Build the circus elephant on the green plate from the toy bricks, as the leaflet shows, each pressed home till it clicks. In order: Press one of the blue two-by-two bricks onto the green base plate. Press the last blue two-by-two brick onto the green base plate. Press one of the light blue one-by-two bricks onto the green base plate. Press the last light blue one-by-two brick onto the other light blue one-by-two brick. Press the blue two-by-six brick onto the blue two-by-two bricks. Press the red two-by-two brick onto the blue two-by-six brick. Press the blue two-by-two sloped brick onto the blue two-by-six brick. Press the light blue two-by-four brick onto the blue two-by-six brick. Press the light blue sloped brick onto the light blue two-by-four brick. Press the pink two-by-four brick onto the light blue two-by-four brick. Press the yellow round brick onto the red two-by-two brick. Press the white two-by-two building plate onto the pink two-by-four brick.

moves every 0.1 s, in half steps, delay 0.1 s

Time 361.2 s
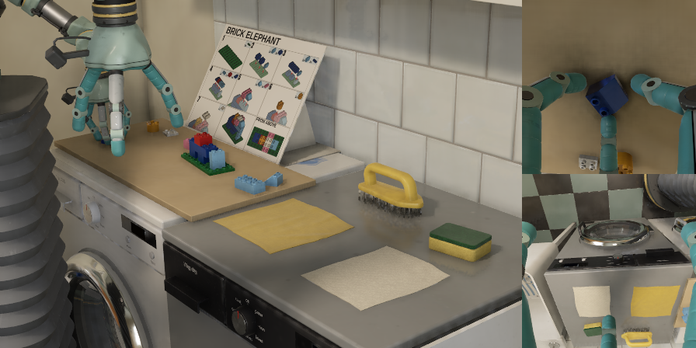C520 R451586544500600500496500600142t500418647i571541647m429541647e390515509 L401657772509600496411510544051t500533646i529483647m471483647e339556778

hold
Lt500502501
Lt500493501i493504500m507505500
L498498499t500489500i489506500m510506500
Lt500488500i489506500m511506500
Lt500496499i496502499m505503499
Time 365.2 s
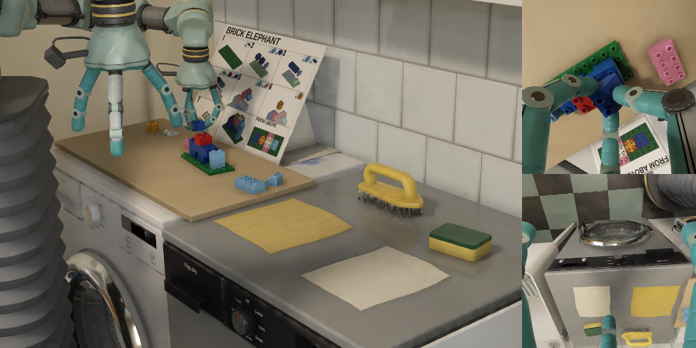C520 R451586544500600500496500600142t500418647i571541647m429541647e390515509 L460639735495600506453493588023t500513642i521491645m480491645e400578766

Lt500499500i467506482m532506481
L497498501502500501500
L497502501506500501500
L497508501512500504500t500499500
L498516499512500504500i467505482m532505481
L498522499t500500501
L498522499m533505481
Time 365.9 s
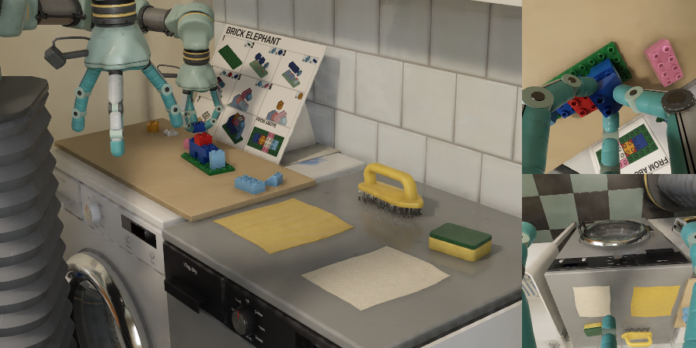C520 R451586544500600500496500600142t500418647i571541647m429541647e390515509 L460641735494599510453488588023t500513642i521490645m480491645e402578765

L498518499t500501500
L498514499t500501500
L499510497
Lt500501501
hold
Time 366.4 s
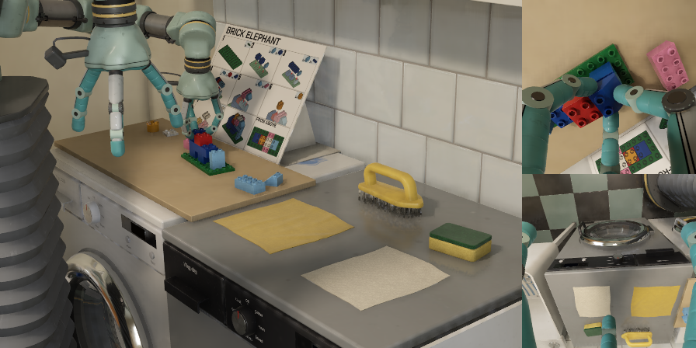C520 R451586544500600500496500600142t500418647i571541647m429541647e390515509 L460645735493599511453487587023t500514642i521490645m480491645e403580764

hold
L500496500498498495500
L502496501498496490500
L502500501499494488500
L499504502499496493500
hold
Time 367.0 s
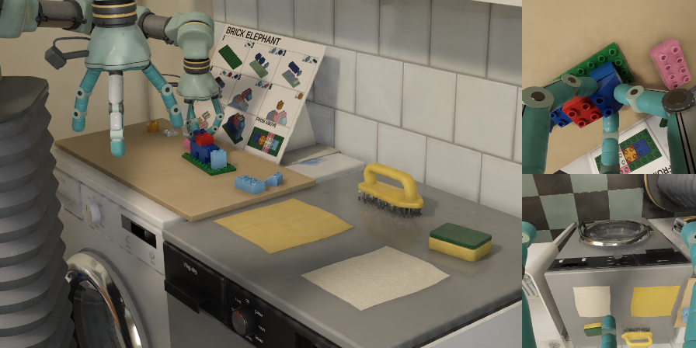C520 R451586544500600500496500600142t500418647i571541647m429541647e390515509 L460645735496599511452489587024t500514643i521490645m480491645e401581765

hold
L500504500
hold
hold
hold
L498506499
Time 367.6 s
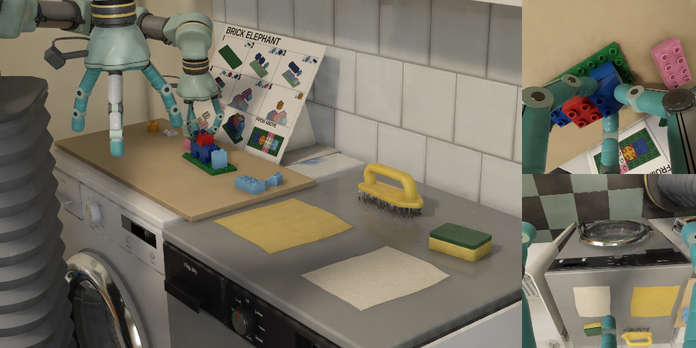C520 R451586544500600500496500600142t500418647i571541647m429541647e390515509 L461645735498599511451490586024t500515643i521490645m480491645e401581765

L498510499
L498516499t500501501
L500518500i467505481
hold
hold
Li467505482
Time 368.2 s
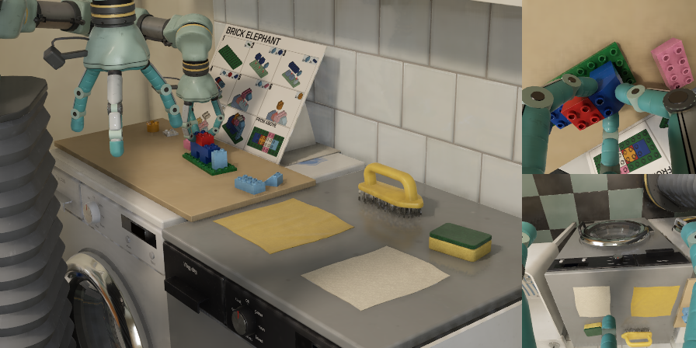C520 R451586544500600500496500600142t500418647i571541647m429541647e390515509 L461646735498599511450490586024t500516643i521491645m480491645e401582765

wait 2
L497506501i483505492m517506492
L497502501i499500500m501500500
L496496503t500501500i501499500m499499500
L496494503t500502500i502498500m498498500
L496486503t500504500i502497500m498497500
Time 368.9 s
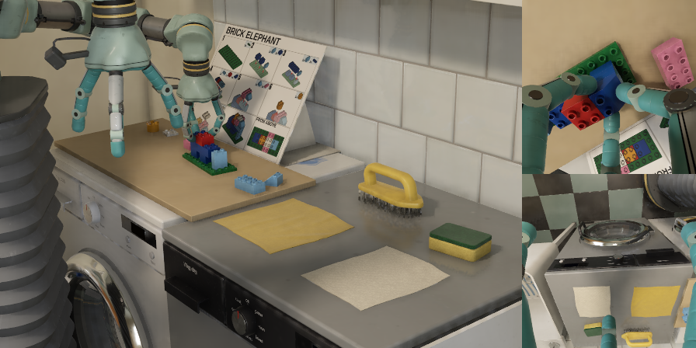C520 R451586544500600500496500600142t500418647i571541647m429541647e390515509 L461646735498599511451490586028t500517643i523491645m478491646e401582765

L498476499500504500500t500512501i506494500m494495500
L499460493500518500500t500517502i511490501m489492501
L504450484500536500500t500515502i509493501m490493501
L507454477498556499500t500510502m494495501
L513466471498570499500i501499501
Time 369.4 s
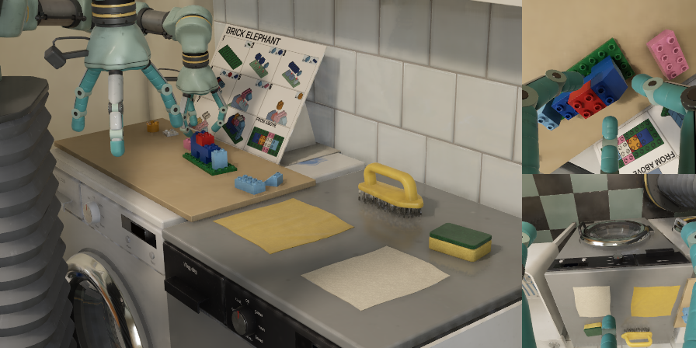C520 R451586544500600500496500600142t500418647i571541647m429541647e390515509 L461641734499599511457490590055t500534645i532482646m469483646e401579765

L516478468498578499500i500499501
L519484467497582501500t500501500
L518488469497584501500
L518492469499584502500
L518494469499584502500
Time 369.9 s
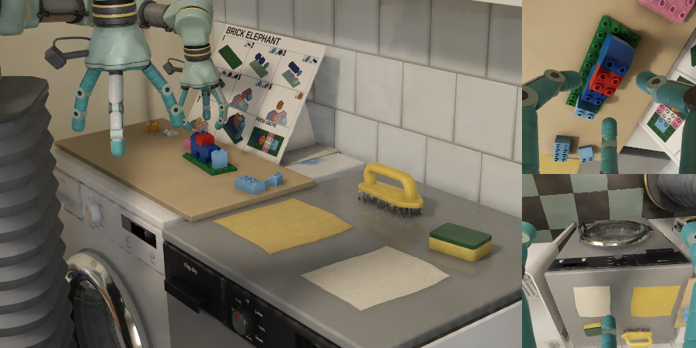C520 R451586544500600500496500600142t500418647i571541647m429541647e390515509 L465637728504600508513492599061t500539647i534480647m467481647e404576764

L519496467500584500500
L518500464497584501500
L518502464497584501500
L521504464499584502500
L522504466499584502500
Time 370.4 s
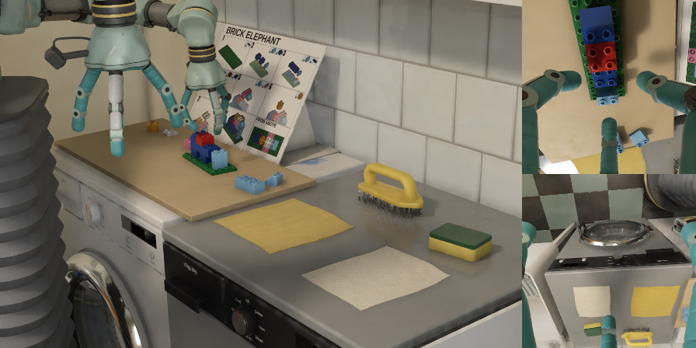C520 R451586544500600500496500600142t500418647i571541647m429541647e390515509 L469637721507600504565493576061t500539646i534480647m467481647e408574761

L522504466499584502500
L521504468499584502500
L518504469500584500500
L518504469500584500500
L519502467500584500500
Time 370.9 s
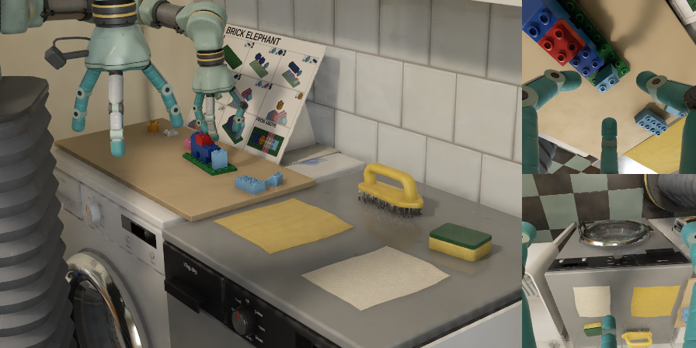C520 R451586544500600500496500600142t500418647i571541647m429541647e390515509 L473638715506600500594494534061t500539646i534480647m467481647e413573757

L522502466499584502500
L519502467501584503500
L517504466502584501500
L516504465502584501500
L517504464502584501500
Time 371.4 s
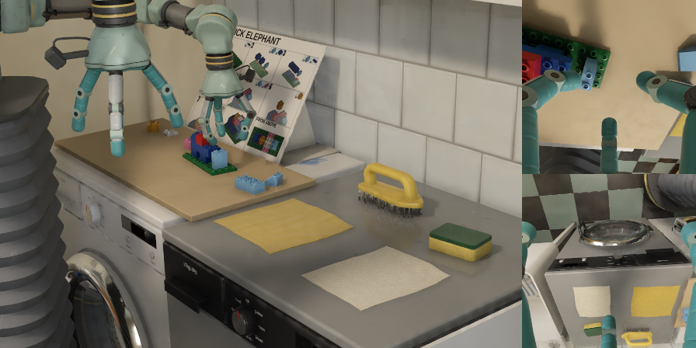C520 R451586544500600500496500600142t500418647i571541647m429541647e390515509 L478639707504600497596495471061t500539646i534480647m467481647e419571752

L517506466502584501500
L517506466502584501500
L519506467500584500500
L519506467500584500500
L519506467502584501500
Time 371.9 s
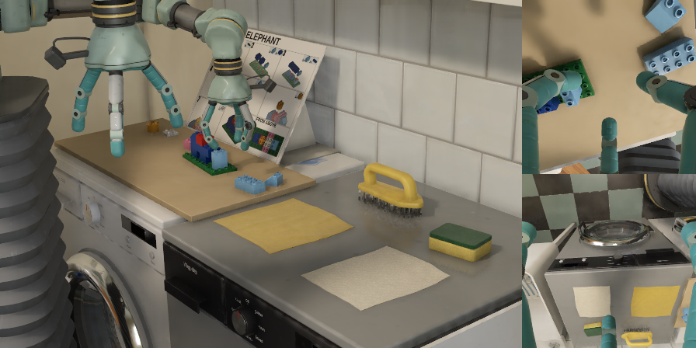C520 R451586544500600500496500600142t500418647i571541647m429541647e390515509 L482641700501600496564497424061t500539646i534480647m467481647e425569746

L516506468503584499500
L518506469503584499500
L518506469501584498500
L518508469501584498500
L518508469501584498500
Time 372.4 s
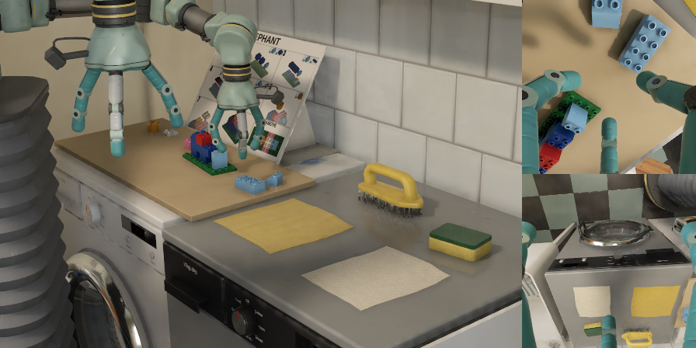C520 R451586544500600500496500600142t500418647i571541647m429541647e390515509 L486643694499600498512498401061t500539646i534480647m467481647e431568738

L518508464503586499500
L518508464503584499500
L517508464503584499500
L516510465501584498500
L516514470501580498500
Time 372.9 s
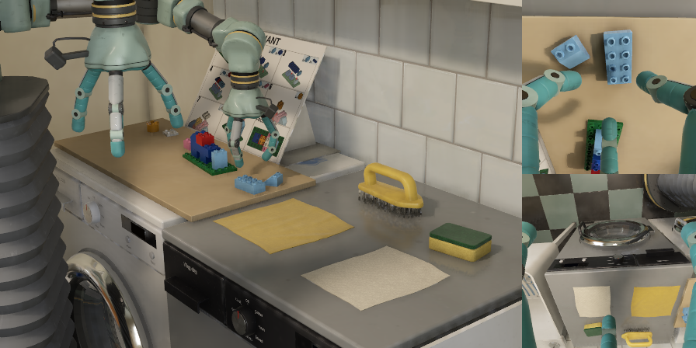C520 R451586544500600500496500600142t500418647i571541647m429541647e390515509 L490645687499600500456499410061t500539646i534480647m467481647e436567730

L515518474501572498500
L509516482501550498500
L505508491498528499500
hold
hold
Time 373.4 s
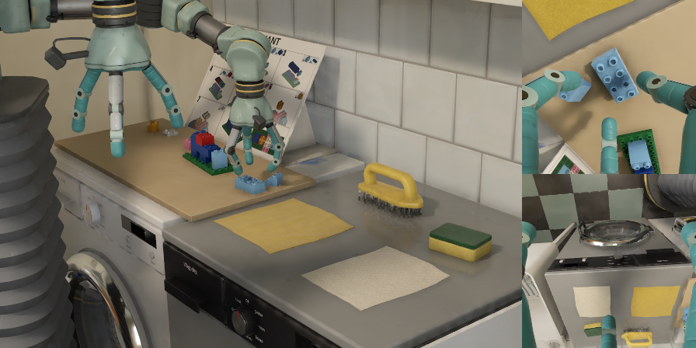C520 R451586544500600500496500600142t500418647i571541647m429541647e390515509 L493648682500600500425500434061t500539646i534480647m467481647e438568724

hold
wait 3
L496498503
L495498504
hold
hold
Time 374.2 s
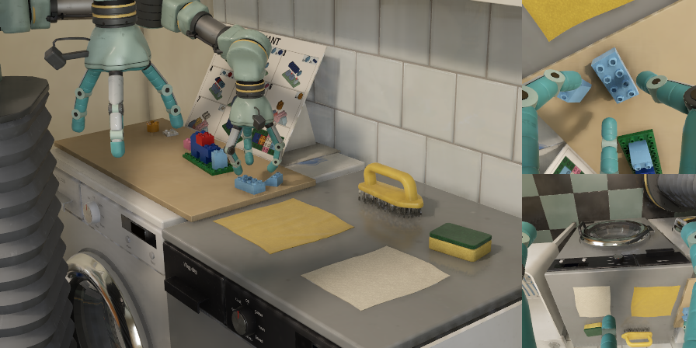C520 R451586544500600500496500600142t500418647i571541647m429541647e390515509 L493648683500600500425499434061t500539646i534480647m467481647e438568724

hold
hold
L496522500
L494546499
L493558501
L495550502501500498500
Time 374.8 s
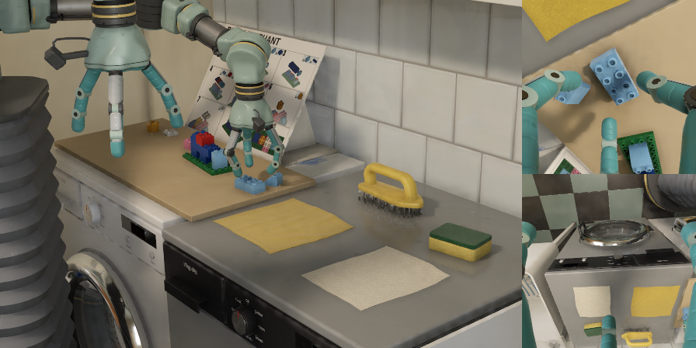C520 R451586544500600500496500600142t500418647i571541647m429541647e390515509 L492651683500600500425499434061t500539646i534480647m467481647e438570724

L496530503
hold
hold
hold
hold
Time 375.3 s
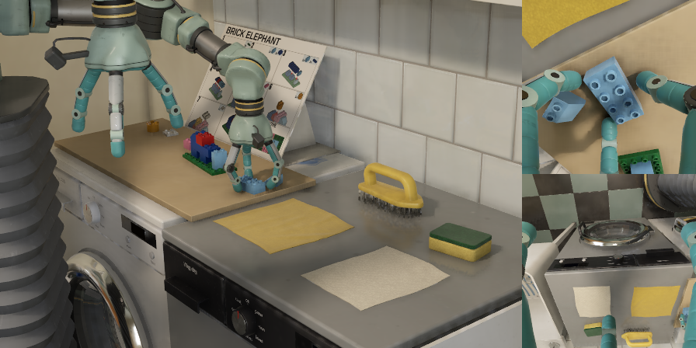C520 R451586544500600500496500600142t500418647i571541647m429541647e390515509 L492657683500600500425500434061t500539646i534480647m467481647e438574723

L496496503t500495500i495503500m505502500
L497494501
Lt500495500i495503500m505502500
Lt500495500i495503500m505503500
Lt500495500i495503500m505503500
Lt500495500i495503500m505503500
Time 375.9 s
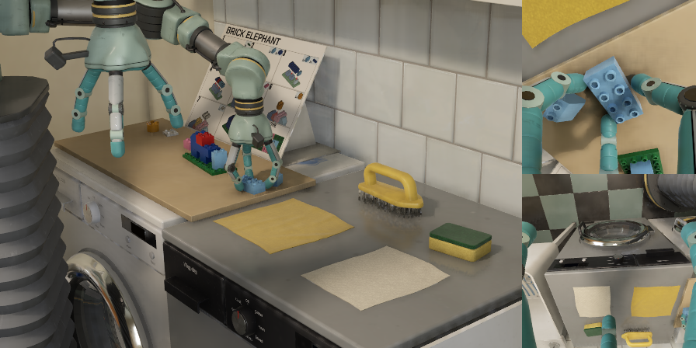C520 R451586544500600500496500600142t500418647i571541647m429541647e390515509 L492657683500600500425500434048t500532646i528484647m472484647e438574723

Lt500501500i495503500m505503500
Lt500501500i500500499m505503500
Lm505504500
Lt500495499i495504498m505504498
Lt500485495i483511493m515510492
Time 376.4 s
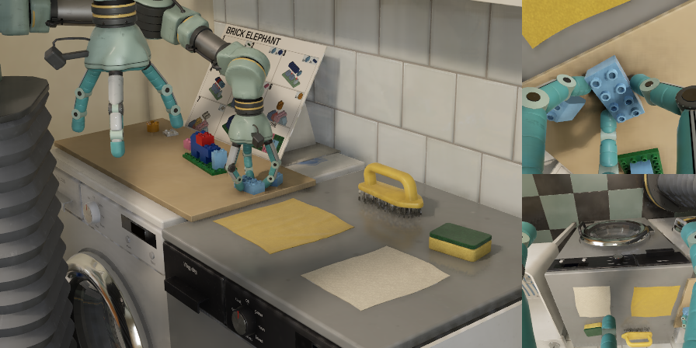C520 R451586544500600500496500600142t500418647i571541647m429541647e390515509 L492657683500600500425500434041t500532647i524485646m478487647e438574723

Lt500477490i473516486m524515485
Lt500474488i476516485m523516484
Lt500472487i486516490m514516489
Lt500474489i488515490m513515489
hold
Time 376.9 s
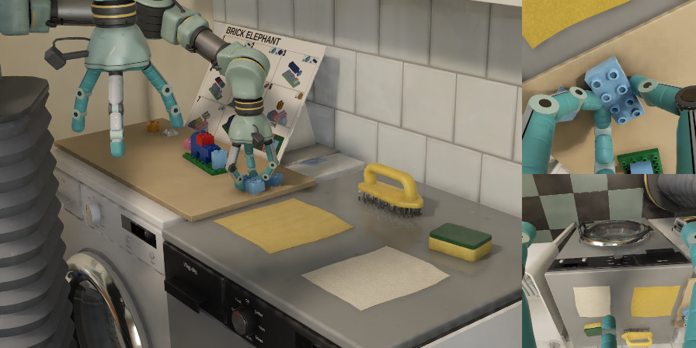C520 R451586544500600500496500600142t500418647i571541647m429541647e390515509 L492657683500600500425500434021t500530646i506488641m494488641e438574723

L495488504500498500500
L495472506500494500500
L489456512500478500500
L484448519499456502500
L478452525497436501500
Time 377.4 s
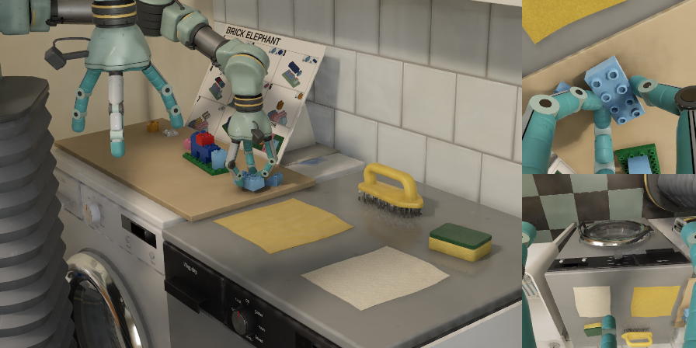C520 R451586544500600500496500600142t500418647i571541647m429541647e390515509 L491654683500600500427500432021t500530646i506488641m494488641e438572724

L476460530497424501500
L475468532497418501500
L475476532497418501500
L475480532497418501500
L475482535497418501500
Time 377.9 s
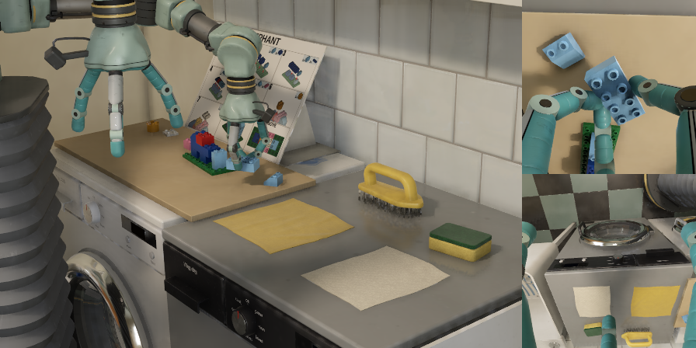C520 R451586544500600500496500600142t500418647i571541647m429541647e390515509 L487647688500600499467499405021t500530646i506489641m494488641e434568732

L475484536497418501500
L475484536498418499500
L475484535498418499500
L474484534498418499500i488515490m512516490
L474484534498418499500
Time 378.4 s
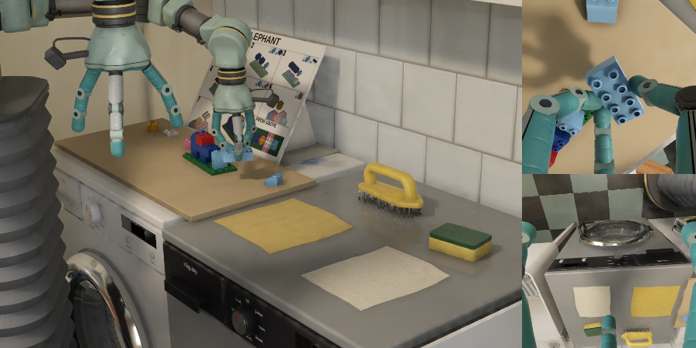C520 R451586544500600500496500600142t500418647i571541647m429541647e390515509 L483644695501600497523497403021t500530646i506489641m494488641e429568740

L473484531498418499500
L474486534498418499500
L472486533498418499500
L471488535499418497500
L471488535499418497500
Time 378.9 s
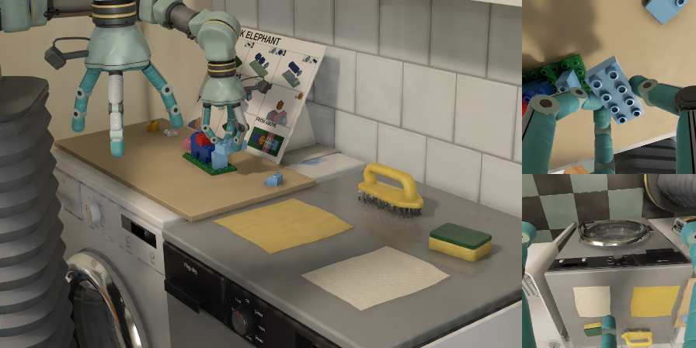C520 R451586544500600500496500600142t500418647i571541647m429541647e390515509 L478641701504600497571496430021t500530646i506488641m495488641e423569748

L474490534499418497500
L474488534499418497500
L475488535499418497500
L475488535501418498500
L475492535501418498500
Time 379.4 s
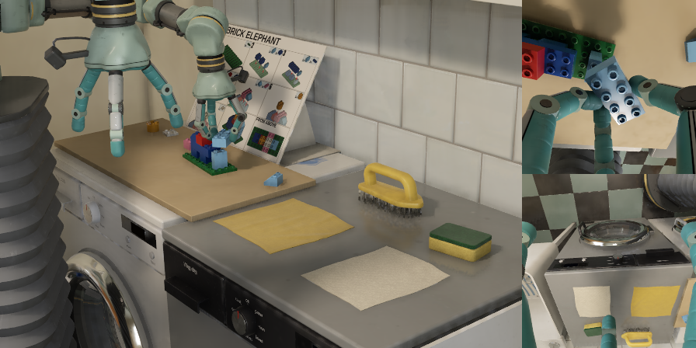C520 R451586544500600500496500600142t500418647i571541647m429541647e390515509 L473639708506600500597494479021t500530646i506488641m495488641e417570754

L475494532501418498500
L475498532501420498500
L476502528501424498500
L479506523501438498500
L486504513
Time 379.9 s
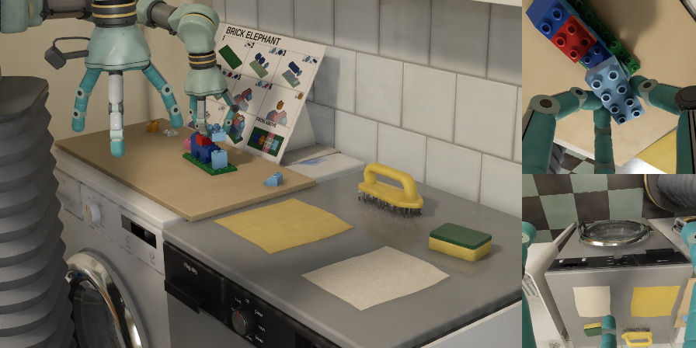C520 R451586544500600500496500600142t500418647i571541647m429541647e390515509 L469639714507600504594492533021t500530646i506488641m495488641e412572759

hold
L496498503
L497498501500498500500
hold
hold
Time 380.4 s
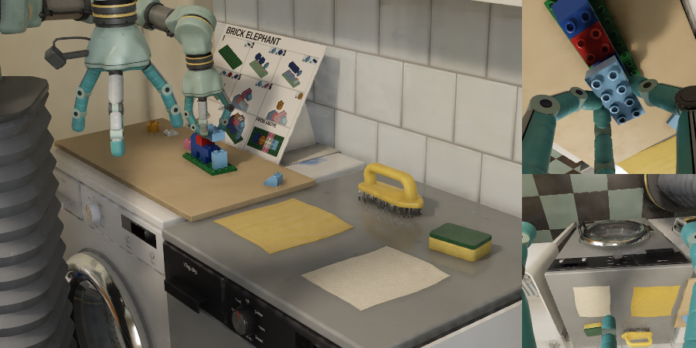C520 R451586544500600500496500600142t500418647i571541647m429541647e390515509 L467640716507600505587492549021t500530646i506488641m495488641e411573760

L499502502499500502500
L502508501496500503500
L502518501
L500524500
L498524504
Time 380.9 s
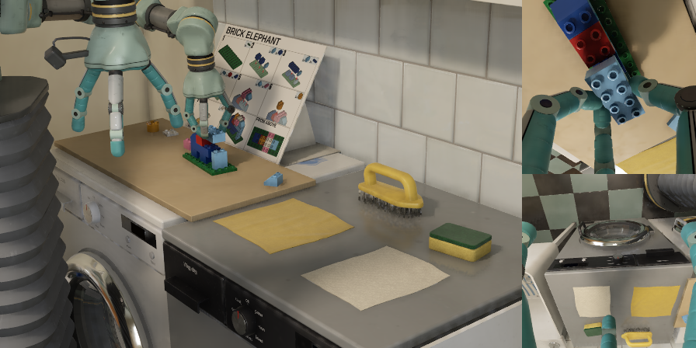C520 R451586544500600500496500600142t500418647i571541647m429541647e390515509 L468641716505600504587493549021t500530646i506488641m495488641e411574759

L496518503
L496514503t500475489i488516489m511517489
L497510501
L497506501
hold
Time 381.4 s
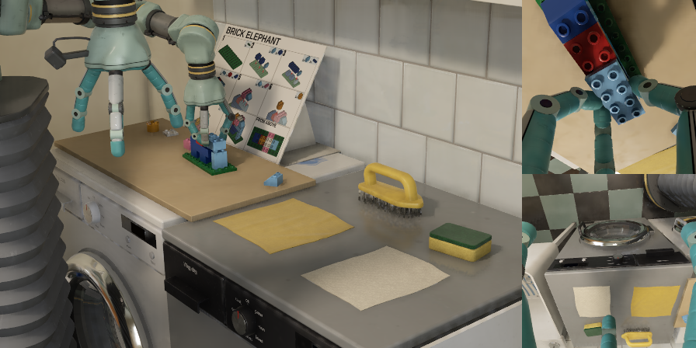C520 R451586544500600500496500600142t500418647i571541647m429541647e390515509 L468645717505600504587494549021t500530646i506489641m494489641e411576759

hold
L499498502
L499496502500502500500
L499498502
L499502502
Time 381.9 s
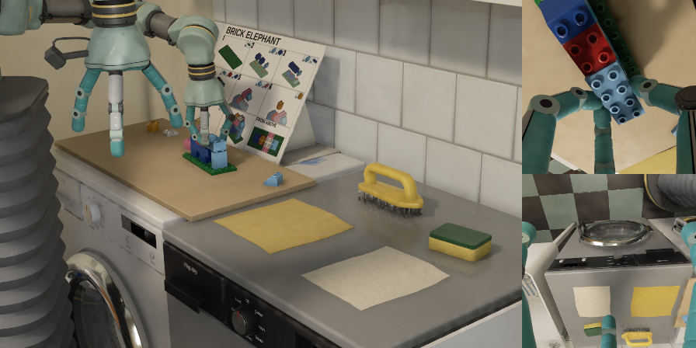C520 R451586544500600500496500600142t500418647i571541647m429541647e390515509 L468645717505600504587493549021t500530646i506489641m494489641e411576759

hold
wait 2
L499500502
hold
hold
L497506501
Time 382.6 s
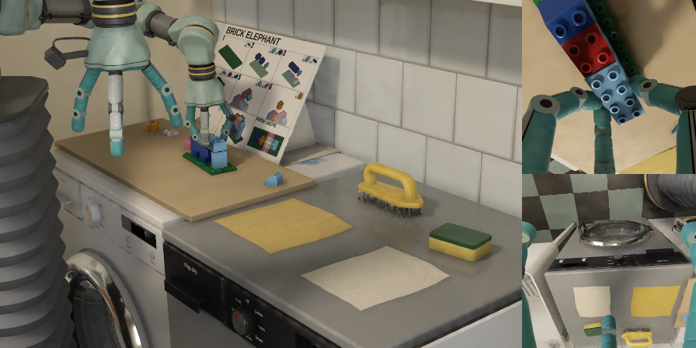C520 R451586544500600500496500600142t500418647i571541647m429541647e390515509 L468646717505600504587493548021t500530646i506489641m494489641e411576759

L498510499
L497518501
L497524501
L499528502
L499530502
hold
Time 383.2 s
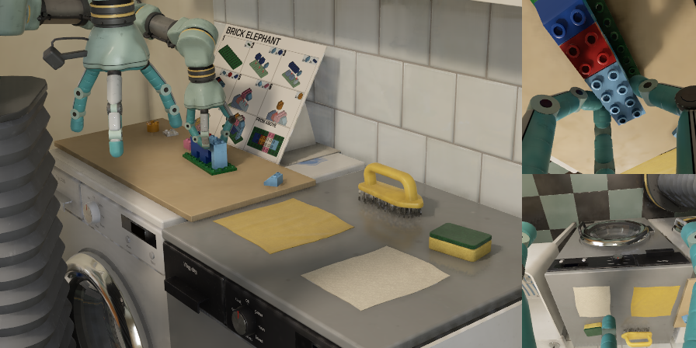C520 R450586544500600500496500600142t500418647i571541647m429541647e390515509 L468647717506600504587493549021t500530646i506489641m495489641e411577759

L499526502i488515490m512515490
hold
hold
L497514501t500487496i493508496m506507496
L496502500t500501500i500501500m500501500
L496490500t500502500i501500500m499500500
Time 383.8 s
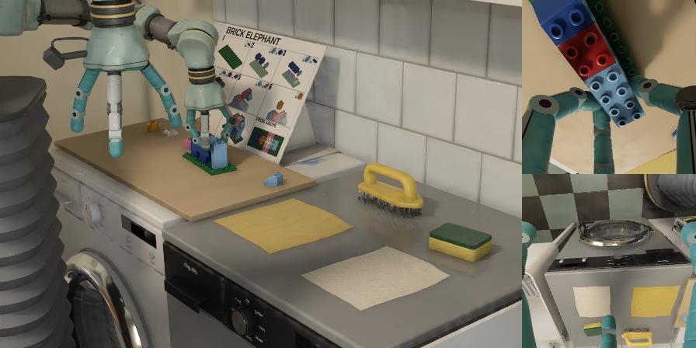C520 R451586544500600500496500600142t500418647i571541647m429541647e391515509 L468648717506600504587493549021t500530646i506488640m495488640e411578759

L496484500t500503500i502499500m498499500
L496478500t500503500i503499500m497499500
L496468500500498500500t500507500i513495502m487495502
L503456495500488500500t500510500i520494504m479493504
L513444489499474502500t500506500i519495504m480495504
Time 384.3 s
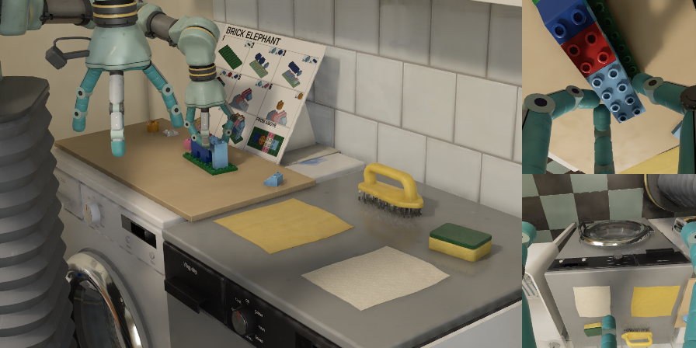C520 R451586544500600500496500600142t500418647i571541647m429541647e390515509 L468646717505600504587493548028t500535646i509487641m492486641e411576759

L526450480496454503500t500501500i514497503m485497503
L534462473495438504500t500497500
L538480470495428504500i504499501m495499501
L539492468495424504500i503500501
L539500468496422503500i502500501
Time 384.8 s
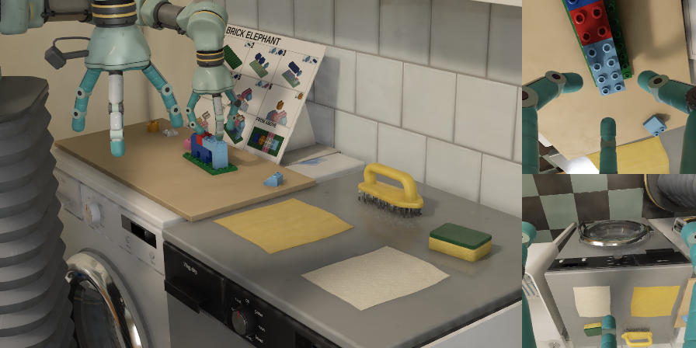C520 R451586544500600500496500600142t500418647i571541647m429541647e390515509 L473637713503600503569496572060t500540646i532481646m468481646e416574755

L541504469495422502500
L541508469495422502500
L540512466495422502500
L539514468496422500500
L539512468494422499500
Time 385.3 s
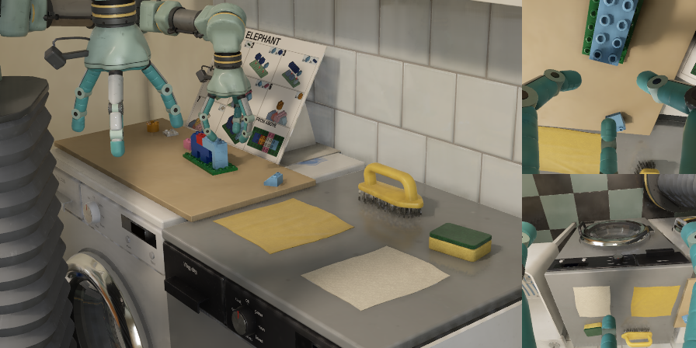C520 R451586544500600500496500600142t500418647i571541647m429541647e390515509 L481639707499600500522500597062t500539646i534481647m467480646e423578747

L540512466495422497500
L541510465495422497500
L542512463495422497500
L542512463495422497500
L542514463495422497500
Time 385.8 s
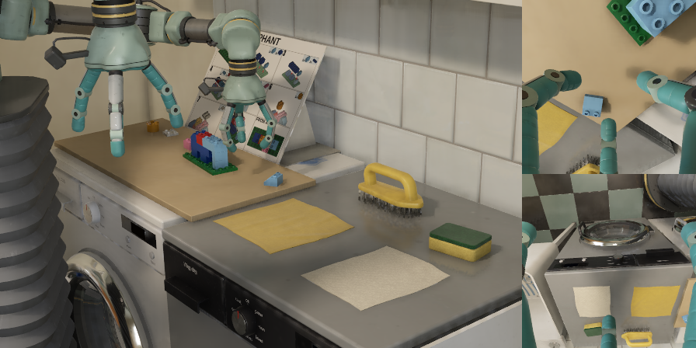C520 R451586544500600500496500600142t500418647i571541647m429541647e390515509 L490641700501600497469504595062t500539646i534481647m467480646e428583738

L541514465496422495500
L538518466496422495500
L537518467496422494500
L533524470496428494500
L529526474496436494500
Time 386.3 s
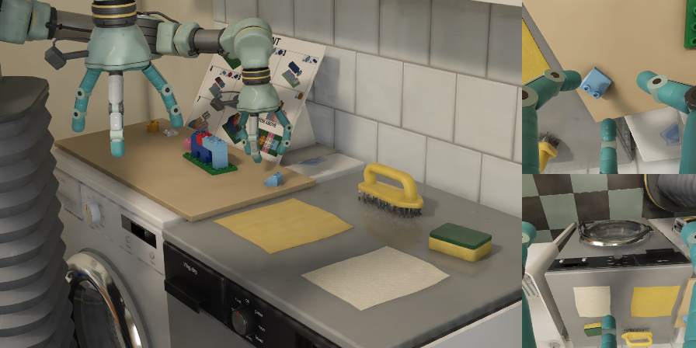C520 R451586544500600500496500600142t500418647i571541647m429541647e390515509 L498644693505600495429507570062t500539646i534481647m467480646e432588729

L520522483497456496500
L509512491499476497500
hold
hold
hold
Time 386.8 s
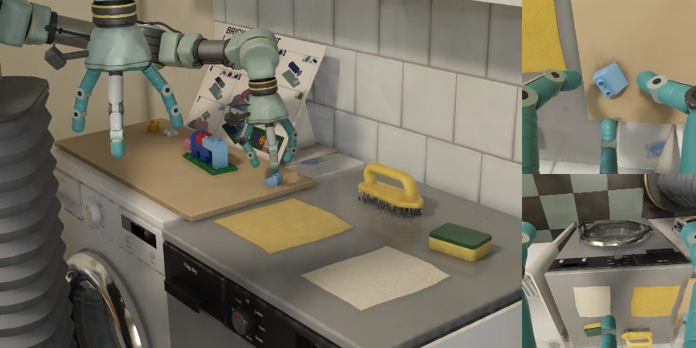C520 R451586544500600500496500600142t500418647i571541647m429541647e390515509 L503649689509600496409510541062t500539646i534481647m467480646e434592723

L495522504t500497500i496502499m503502500
L494542504t500496500i495502499m504503500
L495554502t500496500i496502500e494538481
L497544501i496502499m504502499
L497526501t500491498i488507497m511507497
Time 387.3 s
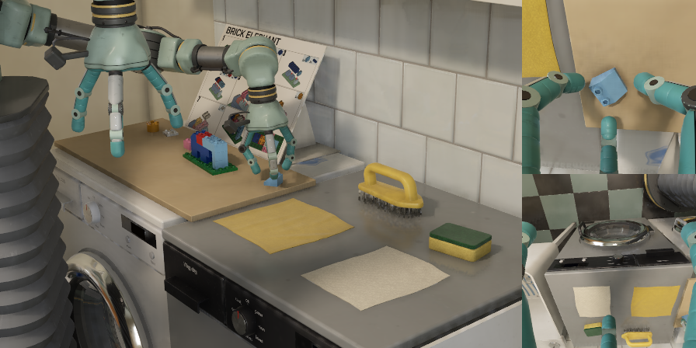C520 R451586544500600500496500600142t500418647i571541647m429541647e390515509 L503654689509600496409510541054t500535646i530482646m470483646e433595723

L497512501t500498500i497502500m503502500
Lt500501500i503498501m497498501
Lt500504502
Lt500504502i504498501
Lt500504502
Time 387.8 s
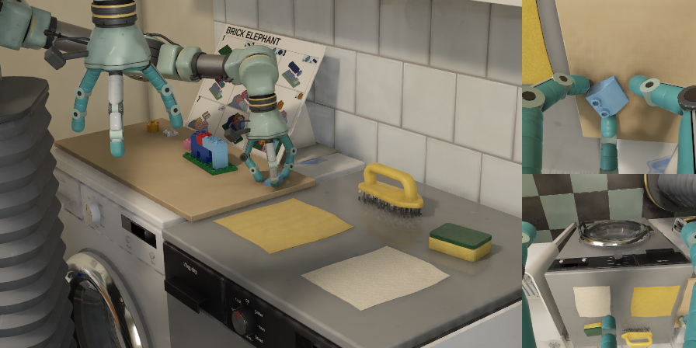C520 R451586544500600500496500600142t500418647i571541647m429541647e390515509 L503657689509599496409510541047t500531645i527484646m472484646e433598721

Lt500494501i493504501m507504501
L498500504t500489500i490506500m510506500
Lt500488500i489506500m510506500
Lt500497499i495503499m504503499
Lt500494496i488507494m512506494
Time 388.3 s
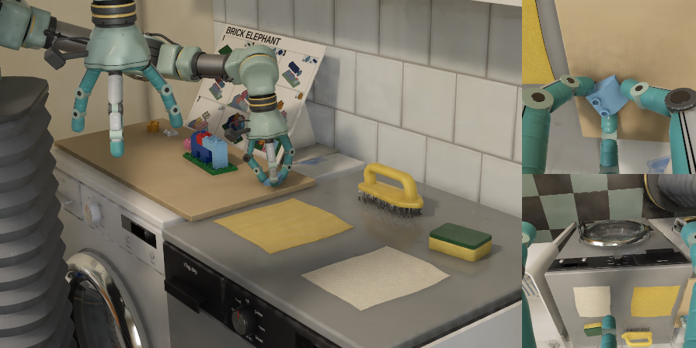C520 R451586544500600500496500600142t500418647i571541647m429541647e390515509 L503657689509600496409510541032t500522647i522488648m478488647e433597721

Lt500486492i478512487m522511488
Lt500481490i472514483m527514484
Li472513483m527513484
Lt500487494i472512483m528512484
hold
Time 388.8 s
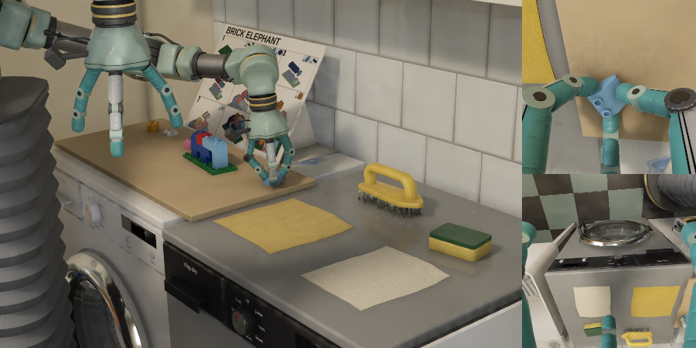C520 R451586544500600500496500600142t500418647i571541647m429541647e390515509 L503657689509599496409510541025t500516643i521491646m479491645e433597721

Li471512483
Lt500488494i471511483m528511483
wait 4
Li470510482m529510483
hold
hold
L495482504500504500500
L495466506500514500500t500489495m530510483
L489452512500534500500
L483450516499556502500t500490495i469510481m530510482
